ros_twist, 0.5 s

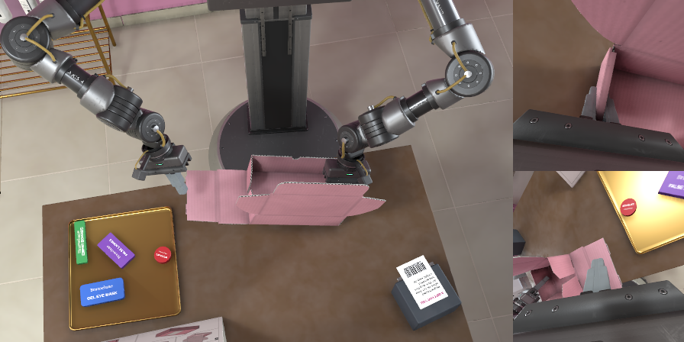R 507 -272 966, 37 29 -88, -16 -92 -37, 0. L 508 124 833, 42 -20 -88, 0 -98 22, 9. Base. Camera 1203 -71 2391, -46 -1 -89, 6 100 -4

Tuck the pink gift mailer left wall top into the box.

right_twist: {linear: {x: 0.009, y: -0.036, z: -0.013}, angular: {x: -0.07, y: -0.16, z: 0.22}}
right_gripper: {position: 0.000}
left_twist: {linear: {x: 0.000, y: 0.000, z: 0.000}, angular: {x: 0.00, y: 0.00, z: 0.00}}
left_gripper: {position: 0.000}
cmd_vel: {linear: {x: 0.000, y: 0.000}, angular: {z: 0.000}}
